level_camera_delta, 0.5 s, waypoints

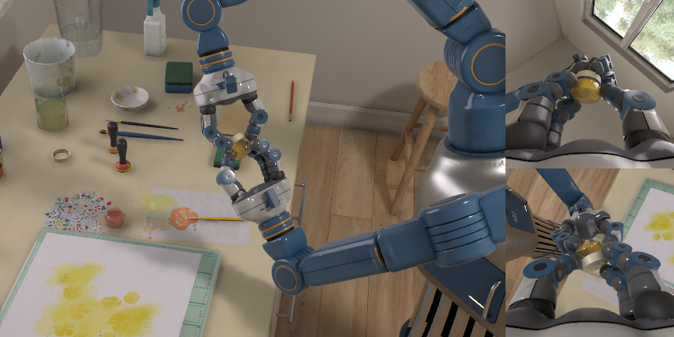R 13 872 1173, 31 82 -48, -94 20 -26, 24, tips 0 -23 115, 16 23 117, -18 25 117. L 23 903 1149, -47 -67 57, -82 11 -56, 25, tips 0 24 116, 19 -23 117, -22 -24 117. Camera 1142, 3 63 78, 100 -5 0

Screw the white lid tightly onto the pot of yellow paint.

R501500498499499500485t500501500i497498499m506494498 L499501502500500499498t500499500i497501500m506502500
